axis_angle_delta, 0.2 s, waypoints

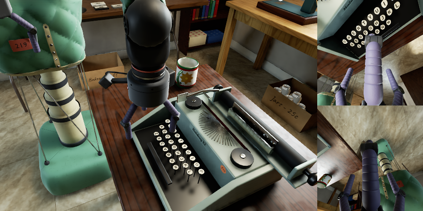R 495 -21 1014, 0 0 -100, 0 -100 0, 102. L 698 233 882, -1 0 -100, 98 -19 -1, 102. Camera 1026 102 1251, -68 32 -65, 41 91 2

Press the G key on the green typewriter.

right position: 0.0 0.0 0.0; gripper: 10.2
left position: 1.1 0.1 -2.1; rotation: 0.01 0.01 1.00 7.4
